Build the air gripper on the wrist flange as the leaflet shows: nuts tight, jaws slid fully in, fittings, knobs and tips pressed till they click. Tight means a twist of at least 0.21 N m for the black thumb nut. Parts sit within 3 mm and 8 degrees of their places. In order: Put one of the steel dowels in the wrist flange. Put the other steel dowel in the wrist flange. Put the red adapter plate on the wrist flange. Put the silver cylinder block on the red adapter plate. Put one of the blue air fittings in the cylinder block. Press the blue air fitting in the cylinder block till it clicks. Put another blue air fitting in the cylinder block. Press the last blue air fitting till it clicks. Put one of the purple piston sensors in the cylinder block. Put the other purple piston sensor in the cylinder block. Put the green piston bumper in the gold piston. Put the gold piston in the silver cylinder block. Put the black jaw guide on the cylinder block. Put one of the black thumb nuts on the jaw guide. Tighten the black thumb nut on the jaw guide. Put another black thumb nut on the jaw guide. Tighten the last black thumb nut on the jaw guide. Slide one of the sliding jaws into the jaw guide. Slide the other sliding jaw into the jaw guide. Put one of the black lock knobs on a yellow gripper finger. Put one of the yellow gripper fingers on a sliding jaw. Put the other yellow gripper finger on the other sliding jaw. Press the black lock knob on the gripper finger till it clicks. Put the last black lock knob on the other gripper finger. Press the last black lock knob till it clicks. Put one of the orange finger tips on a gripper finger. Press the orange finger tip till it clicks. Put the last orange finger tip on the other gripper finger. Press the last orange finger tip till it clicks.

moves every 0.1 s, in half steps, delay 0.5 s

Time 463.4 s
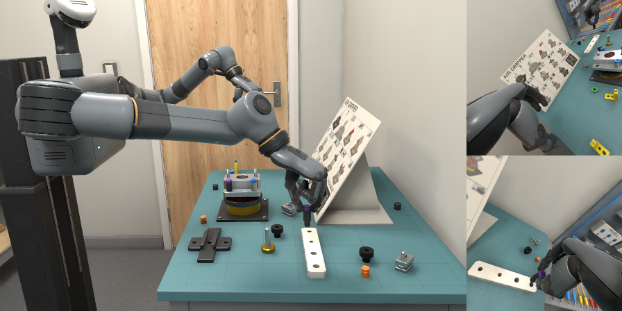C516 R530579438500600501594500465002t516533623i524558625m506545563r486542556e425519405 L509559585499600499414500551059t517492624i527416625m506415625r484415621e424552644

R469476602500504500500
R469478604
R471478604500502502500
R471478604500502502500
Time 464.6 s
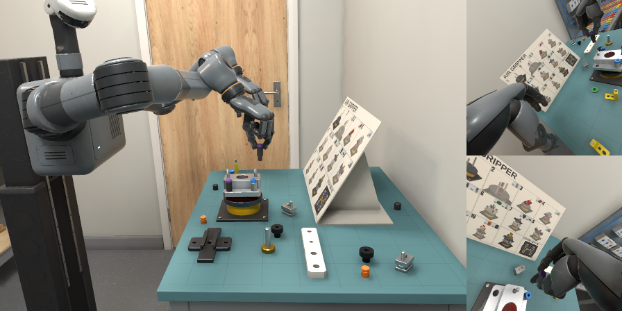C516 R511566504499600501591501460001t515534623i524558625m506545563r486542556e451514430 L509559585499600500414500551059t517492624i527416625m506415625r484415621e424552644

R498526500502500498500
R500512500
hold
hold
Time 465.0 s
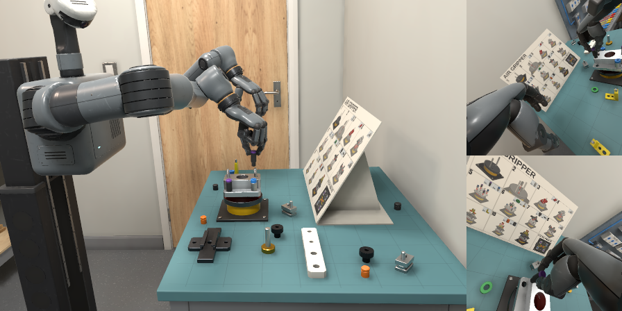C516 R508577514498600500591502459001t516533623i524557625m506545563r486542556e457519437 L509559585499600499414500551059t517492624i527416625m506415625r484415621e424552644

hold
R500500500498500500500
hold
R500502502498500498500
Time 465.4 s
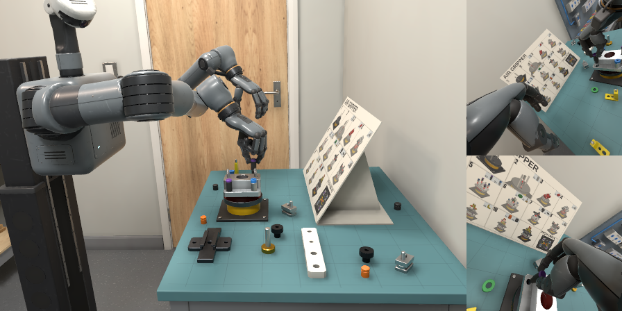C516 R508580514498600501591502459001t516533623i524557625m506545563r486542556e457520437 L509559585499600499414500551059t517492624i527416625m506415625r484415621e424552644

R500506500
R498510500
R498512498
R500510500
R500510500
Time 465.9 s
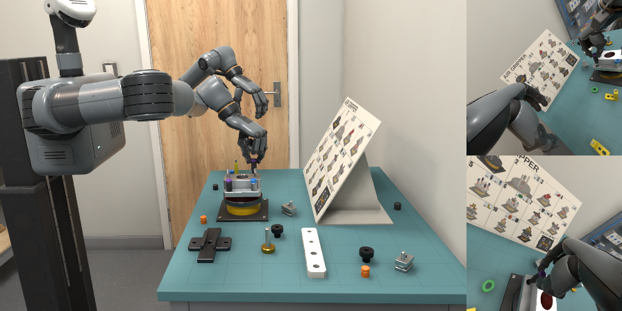C516 R508580514499600500591501459001t516533623i524557625m506545563r486542556e457520437 L509559585499600499414500551059t517492624i527416625m506415625r484415621e424552644

R500510500
R500510500t507519493
R500508500
hold
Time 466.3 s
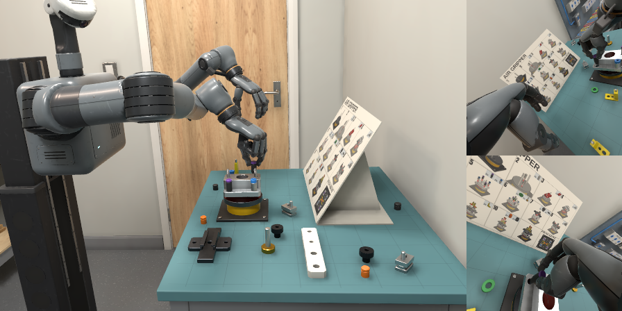C516 R508582514499600500591501459001t516533623i524557625m506545563r486542556e457521438 L509559585499600499414500551059t517492624i527416625m506415625r484415621e424552644

R500504500
hold
R500502500
R500502500
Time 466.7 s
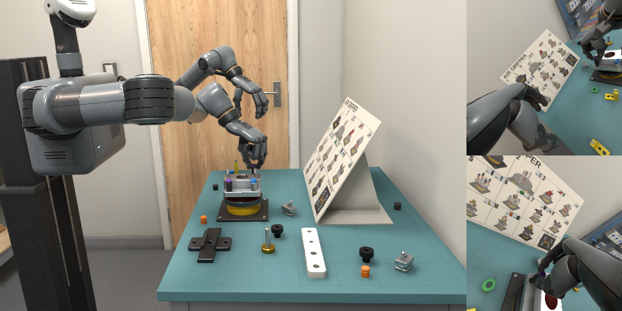C516 R508584514499600500591501459002t517533623i524557625m506545563r486542556e457522438 L509559585499600499414500551059t517492624i527416625m506415625r484415621e424552644

R500506500
R498508500
R498508500
R500508500
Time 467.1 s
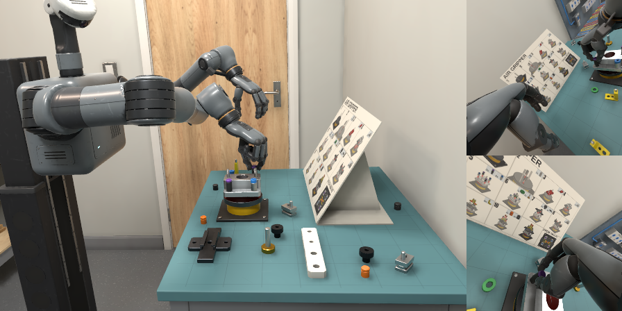C516 R508585514499600500591501459002t518533623i524558625m506545563r486542556e457523438 L509559585499600499414500551059t517492624i527416625m506415625r484415621e424552644

R500510500
R500510500t504519493
R500506500
R500502500
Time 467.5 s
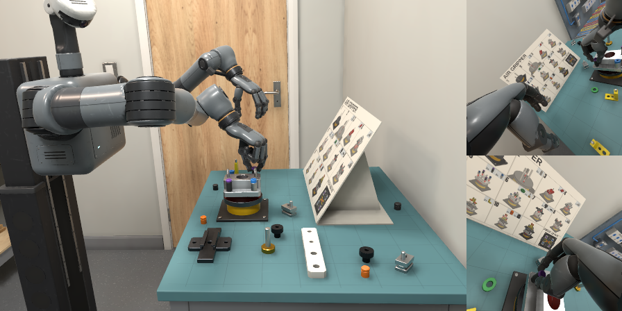C516 R508586514499600500591501459002t518533623i524558625m506545563r486542556e457523438 L509559585499600499414500551059t517492624i527416625m506415625r484415621e424552644

hold
hold
Rt502510497i499490496
Rt500499500i500500501
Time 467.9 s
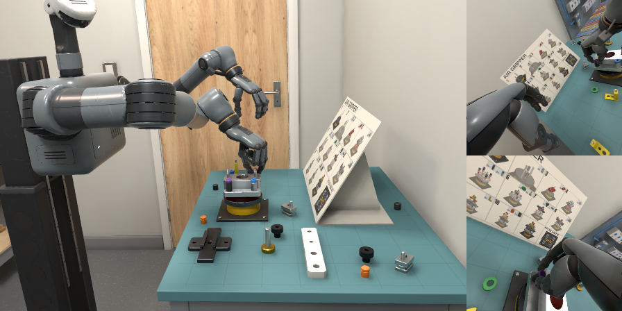C516 R508588514499600500591501459002t517533623i524558625m506545563r486542556e458524438 L509559585499600499414500551059t517492624i527416625m506415625r484415621e424552644

Ri500501500
Rt500499500i500501500
Rt500498500i500501499
Rt500497500i500502500
Rt501495500i501506500m500499504r500499504
Rt500497500m500500506r500499505
Ri500503500m500500506r500499505
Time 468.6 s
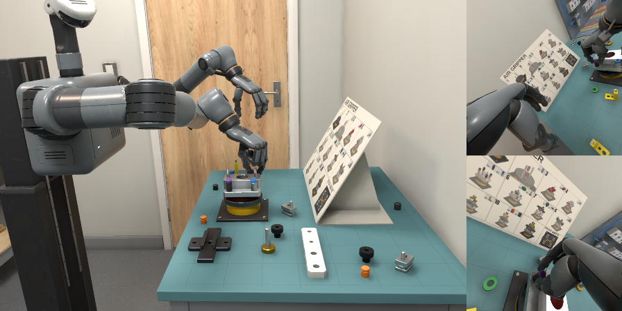C516 R508588514499600500591501459004t517531623i525560625m506545563r486542556e458524438 L509559585499600499414500551059t517492624i527416625m506415625r484415621e424552644

Ri500501500m500500506r500499506
Rm500500505r500499505
Rm500499504r500499504
hold
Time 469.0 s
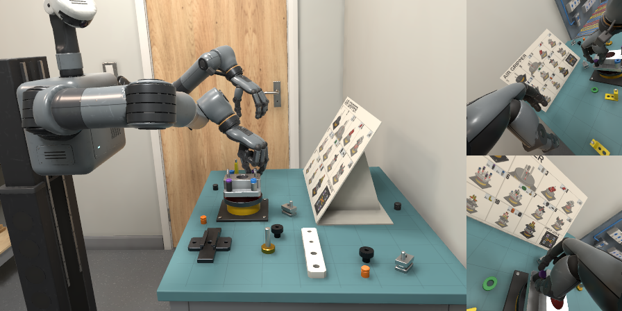C516 R508588514499600500591501459010t517528623i525564625m506544566r487542558e458524438 L509559585499600499414500551059t517492624i527416625m506415625r484415621e424552644

Rm500500501r500500501
hold
R500494500
R498484500
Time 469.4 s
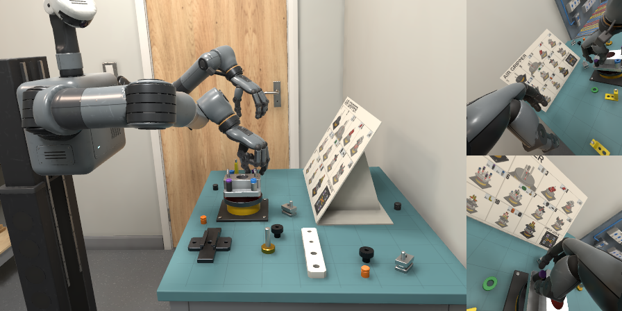C516 R508588514499600500591501459012t517527623i525566625m506544573r487540565e458524438 L509559585499600499414500551059t517492624i527416625m506415625r484415621e424552644

R498472500
R498464500e498476502
R500460500
R500460500
R500472500
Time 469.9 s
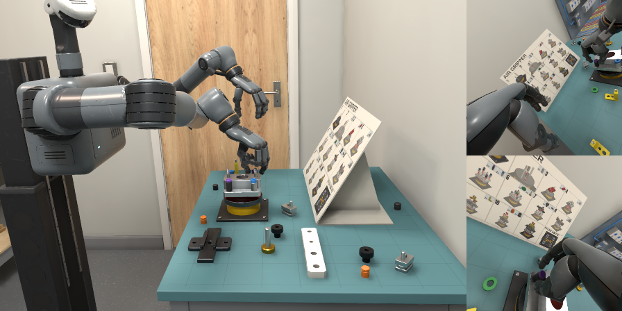C516 R508587514499600500591501459012t517527623i525566625m506544575r487540567e457524438 L509559585499600499414500551059t517492624i527416625m506415625r484415621e424552644

R500486500
hold
hold
hold
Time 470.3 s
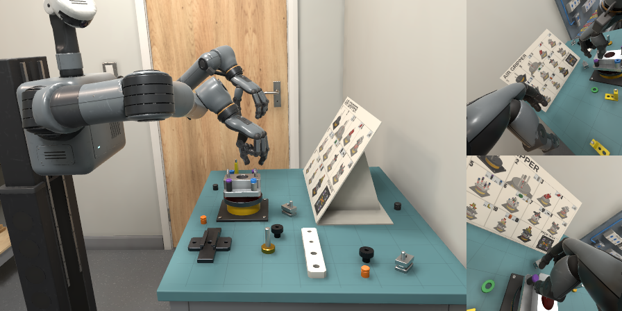C516 R508579514499600500591501459012t517527623i525566625m506544575r487540567e457519437 L509559585499600499414500551059t517492624i527416625m506415625r484415621e424552644

Rt500499501i500502501
Rt500491502i501512502
Rt500477502i502525502
Rt500467499i503533498
Rt501470496i503527496
hold
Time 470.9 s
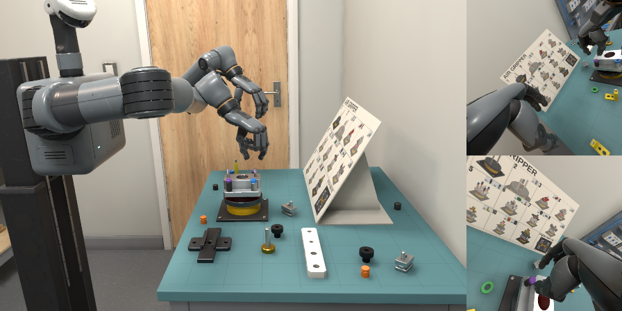C516 R508577514499600500591501459012t516526623i525566625m506544575r487540567e457519437 L509559585499600499414500551059t517492624i527416625m506415625r484415621e424552644

Rt500492498
Ri500501500
hold
hold
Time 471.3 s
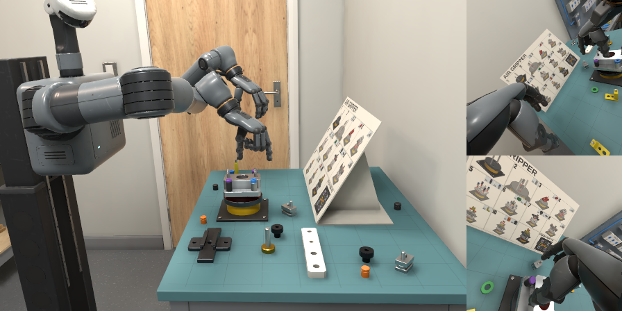C516 R508577514499600500591501459060t517495624i528600625m506544575r487540567e457519437 L509559585499600499414500551059t517492624i527416625m506415625r484415621e424552644

R499486504500496500500t500505502i499490502
R500478512500492500500t500511502i499489501
R500498529500484500500i499489500
R502530543500478500500t500511500i499490495
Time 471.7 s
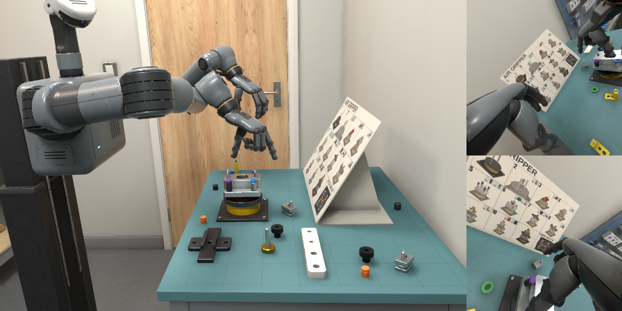C516 R508577514499600500591501459071t517487622i529606624m506544575r487540567e457519437 L509559585499600499414500551059t517492624i527416625m506415625r484415621e424552644

R503552546500472500500t500510496i499488489
R503560546500466500500t500510490i499487485
R504562542502464500500t500512485i499489489e506524509
R503564535502466500500t500510488i500497495
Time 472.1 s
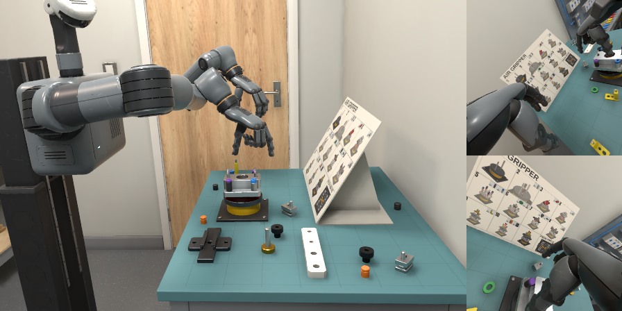C516 R508575517499600500594501465056t517496624i528594625m506544575r487540567e457518438 L509559585499600500414500551059t517492624i527416625m506415625r484415621e424552644

R502568531502466500500i500497499
R503572527502466500500
R502570519502472498500t500501499i500499500
R502564511500478498500t500505499i500497499m500500499r500500499e501528504
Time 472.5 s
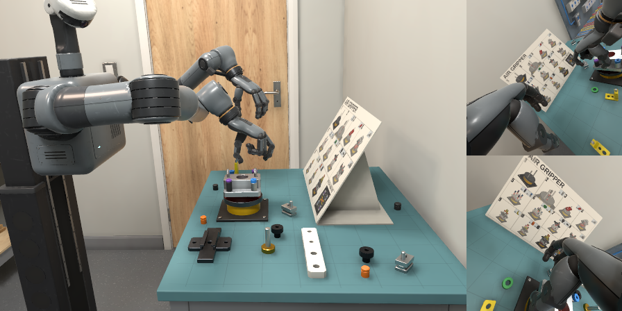C516 R508587527499600500599501487033t517511615i527577610m506544575r487540567e459524442 L509559585499600499414500551059t517492624i527416625m506415625r484415621e424552644

R501552504500486500500t500502500i500499500m500500501r500500501
R500538502t500502499i500497499m500499500r500500499
R500522500502498500500t500499500i500501500m500500501r500500501
hold
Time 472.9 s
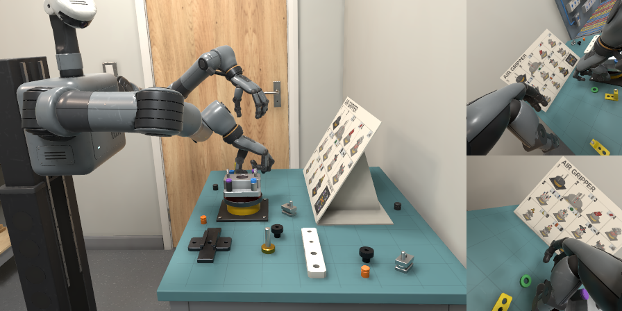C516 R509602533499600500599501511026t517517608i526574609m506544575r487540567e460531444 L509559585499600499414500551059t517492624i527416625m506415625r484415621e424552644

hold
hold
R498500500
R496504499500500498500
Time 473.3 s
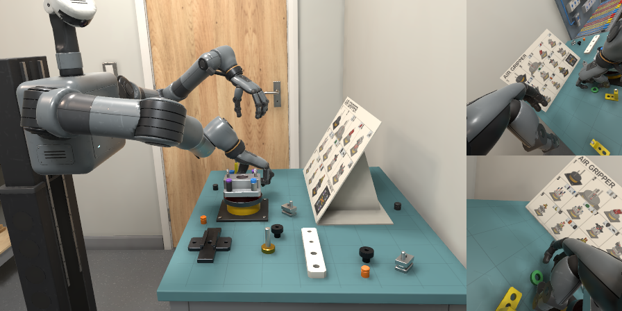C516 R508610534498600500598502518022t517520607i526572609m506544575r487540566e460535444 L509559585499600499414500551059t517492624i527416625m506415625r484415621e424552644

R494508499
R495510497
R496510499
R498510500
R500512500
